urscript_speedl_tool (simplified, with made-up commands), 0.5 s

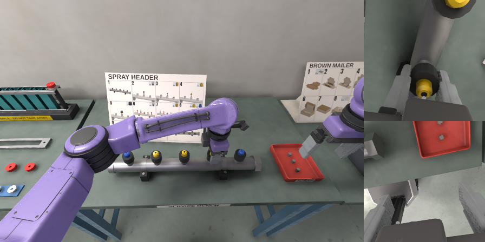R 396 395 262, 0 100 0, 100 0 0, 94. L 109 513 327, 0 100 0, -11 0 99, 37. Base. Head 0 46. Camera 617, 0 72 70, 100 0 0

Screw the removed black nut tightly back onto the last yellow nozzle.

right: speedl(in_tool([0.000, 0.000, 0.000, 0.00, 0.00, 0.00]), a=5)
right: rq_move(1)
left: speedl(in_tool([-0.001, -0.001, 0.001, 0.00, 0.00, -0.01]), a=5)
left: rq_move(114)
set_base([0.000, 0.000, 0.000])
set_head([0.00, 0.00])
